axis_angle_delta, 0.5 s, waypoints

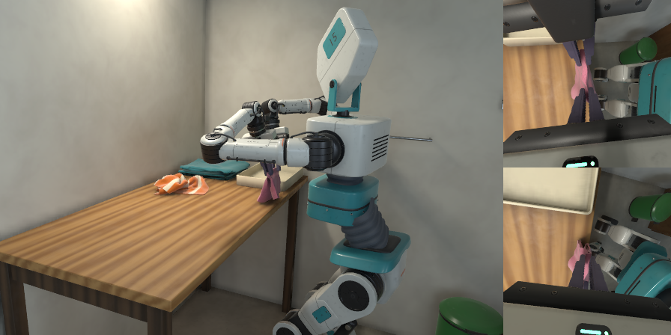R 371 -89 929, -26 15 -95, -95 -20 22, 12. L 356 -8 931, -17 -28 -94, -95 -21 23, 8. Base. Camera -400 1242 1290, 54 -81 -23, -82 -56 4

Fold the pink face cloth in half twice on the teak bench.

right position: -2.8 -0.5 1.4; rotation: 0.05 0.98 0.17 2.3; gripper: 0.7
left position: -2.7 -0.6 1.4; rotation: -0.22 0.98 0.04 2.2; gripper: 0.5
